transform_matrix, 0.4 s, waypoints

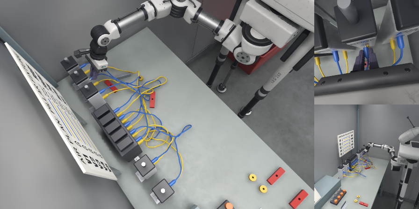R 811 -410 1005, 48 -2 -88, -4 -100 0, 12. Base. Camera 885 192 1846, -23 -32 -92, -76 64 -3
matrix: 0.874 -0.043 0.484 0.811 -0.038 -0.999 -0.020 -0.410 0.484 -0.001 -0.875 1.005; gripper: 0.012
base: 0.000 0.000 0.000

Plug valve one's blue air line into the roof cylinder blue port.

matrix: 0.872 -0.044 0.488 0.826 -0.037 -0.999 -0.022 -0.411 0.488 0.001 -0.873 1.005; gripper: 0.000
